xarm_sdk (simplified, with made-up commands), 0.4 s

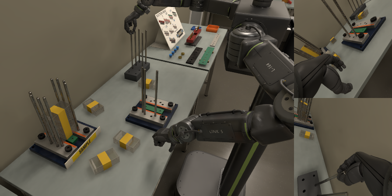R 676 -136 284, -1 0 -100, 83 56 0, 1, tips 13 30 104, 20 43 105, 5 46 105, -8 35 49, -18 34 44. L 248 399 73, 0 0 -100, -96 27 0, 43, tips 13 -11 104, 20 -67 105, 5 -67 105, -8 -34 55, -18 -33 50. Base. Camera 103 882 691, 33 -72 -61, -91 -42 1
right.set_servo_cartesian([676.3, -136.5, 284.2, -179.7, -0.3, 123.9])
right.set_gripper_position(15)
right.move_thumb(12.7, 30.3, 104.0)
right.move_index(19.9, 42.9, 105.5)
right.move_middle(5.4, 45.9, 105.1)
right.move_ring(-8.2, 35.2, 48.5)
right.move_little(-17.6, 33.6, 44.4)
left.set_servo_cartesian([247.6, 399.3, 73.1, -179.7, 0.0, -105.8])
left.set_gripper_position(449)
left.move_thumb(12.9, -11.5, 104.0)
left.move_index(20.3, -66.7, 105.4)
left.move_middle(5.4, -66.6, 105.5)
left.move_ring(-8.2, -33.9, 55.2)
left.move_little(-18.2, -33.0, 49.7)
base.move(0.0, 0.0, 0.0)

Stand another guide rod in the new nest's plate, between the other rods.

right.set_servo_cartesian([675.5, -135.8, 315.3, -179.7, -0.3, 123.9])
right.set_gripper_position(0)
right.move_thumb(13.7, 36.9, 101.8)
right.move_index(18.9, 39.3, 104.1)
right.move_middle(5.1, 41.9, 103.2)
right.move_ring(-8.3, 34.5, 49.0)
right.move_little(-17.3, 33.1, 44.8)
left.set_servo_cartesian([247.7, 399.5, 73.2, -179.7, 0.0, -105.8])
left.set_gripper_position(447)
left.move_thumb(12.8, -11.5, 104.0)
left.move_little(-18.1, -33.0, 49.5)
base.move(0.1, 0.1, 0.0)
